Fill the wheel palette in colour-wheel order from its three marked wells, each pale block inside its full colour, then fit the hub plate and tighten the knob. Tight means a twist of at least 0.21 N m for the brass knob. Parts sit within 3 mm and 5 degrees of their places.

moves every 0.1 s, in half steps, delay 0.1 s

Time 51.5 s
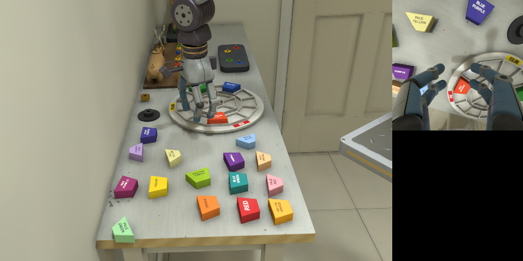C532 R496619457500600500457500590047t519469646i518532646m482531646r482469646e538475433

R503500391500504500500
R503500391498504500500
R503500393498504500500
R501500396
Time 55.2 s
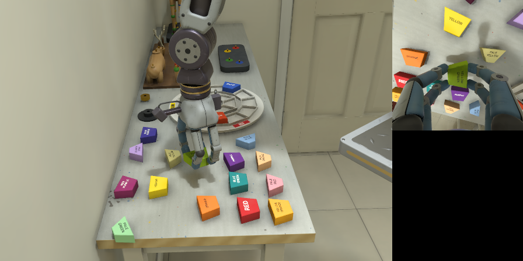C532 R496622423500600500456500590033t518476646i518525646m482524646r482476646e533472413

R491500605500480498500r500515495
R493500605502478500500m500485495
R491500607502478500500
R489498605502478500500
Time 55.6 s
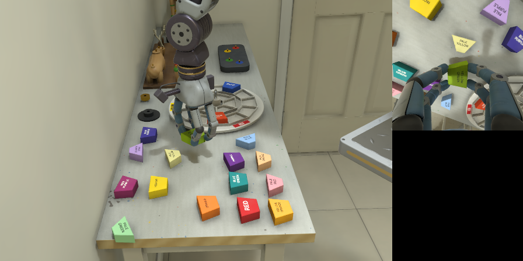C532 R494621445500600500443500582033t519476646i518525646m482524646r482476646e535476426

R485502608500478500500
R487504607500478500500
R489504609500478500500
R491500609502478500500
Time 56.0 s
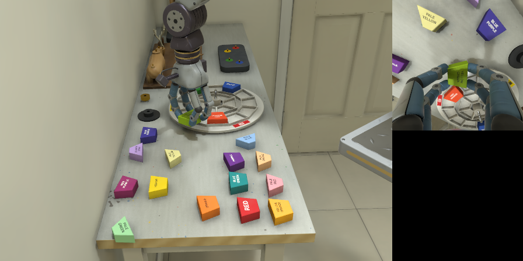C532 R491622467500600499430501572033t519476646i518525646m482524646r482476646e537482439

R491498609502480500500
R491500609502480500500
R491502609500478502500
R491502607500478502500
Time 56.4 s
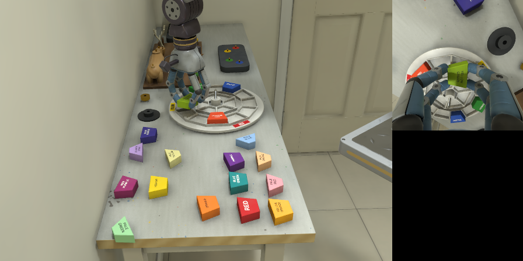C532 R489622490500600500420500560033t519476646i518525646m482524646r482476646e539490450

R492498597502480500500
R493500583502484500500
R495508561502488500500
R497516538500492500500t500511496i500483494m500487496
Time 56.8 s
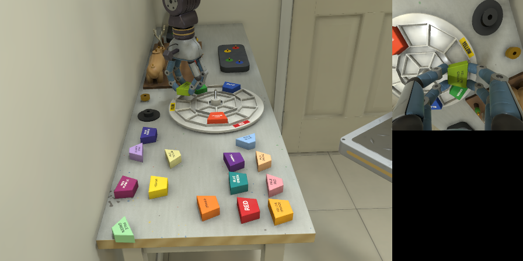C532 R487623507500600500414500550033t519476646i518525646m482523646r482477646e541499458

R497518516
R500518504
R500512500
R500506500
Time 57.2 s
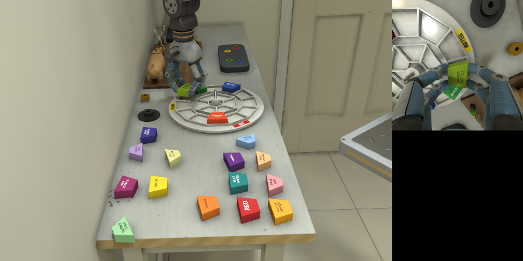C532 R487626510500600500413500549033t519476646i518525646m482523646r482477646e540503460

R500502500
hold
Rm501490498r501509498
Rm501493498r501505499
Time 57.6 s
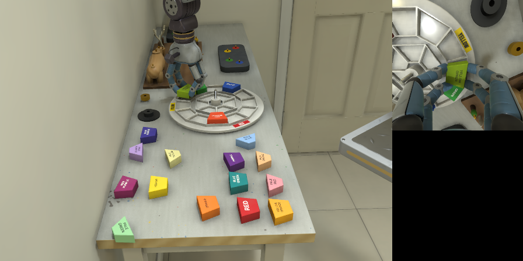C532 R487626510500600500413500549031t519477646i518523646m482518645r482483644e540503460

R500500500
hold
hold
R498502502500492500500
R496504504498482498500
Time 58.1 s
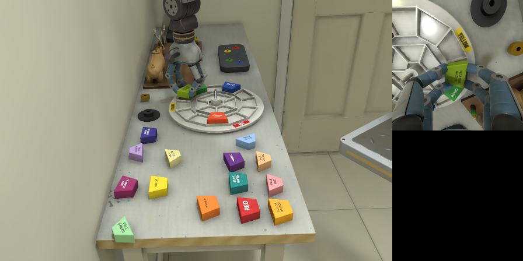C532 R487626510500600500412500547031t519476646i518523646m482518645r482483644e540504460

R496504504498480498500
R498504504498482498500
R498502504498488498500t499511496i501485495m501494498r501504499
R498502504500494498500
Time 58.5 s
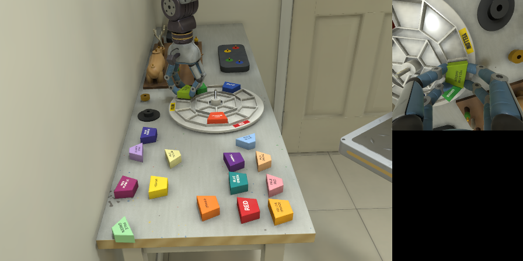C532 R486627510502600498407503536031t519476646i518523646m482518645r482483644e540506460

R500504502500498500500
Ri501484495m501494498r501504499
Ri501484495m501494498r501504499
Ri501484495m501494498r501504499
Ri501484495m501494498r501504500
Ri501484495m501494498r501504500
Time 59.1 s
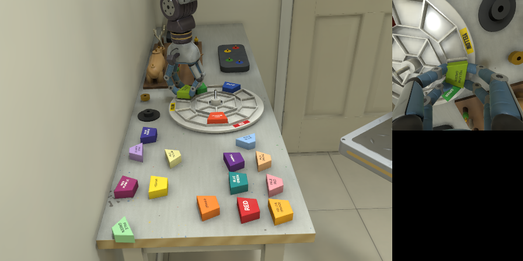C532 R486627510502600498406503535030t519477646i518523646m482519645r482483644e539506460

Rt499508498i501488497m501496499r501503500
Rt500503499i500496499m500498500r500501500
Rt500499500i500501500m500501500r500499500
hold
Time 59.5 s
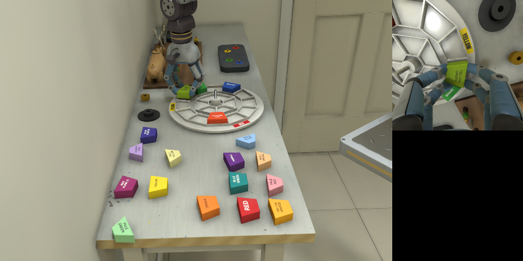C532 R486627510502600498406503535033t519476646i518525646m482520646r482483644e539506460

Rt500499500r500498500
Rt500499500i500500499m500501500
Rt500497500i500502500m500503500r500495501
Rt500493500i500507500m500509500r500487502
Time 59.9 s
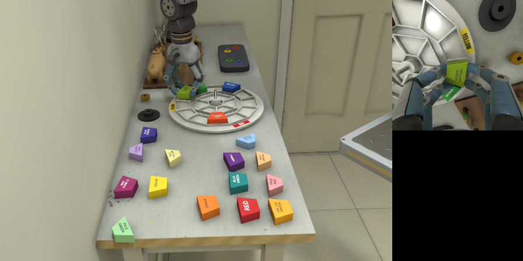C532 R486627510502600498406503535036t519474646i518526646m482521645r482483643e539506460

Rt500493501i500507501m500510501r500483503
Rt499496501i500505501r500480503
Ri500501501r500479504
R504504500500500500500t500501500m500502500r500478503
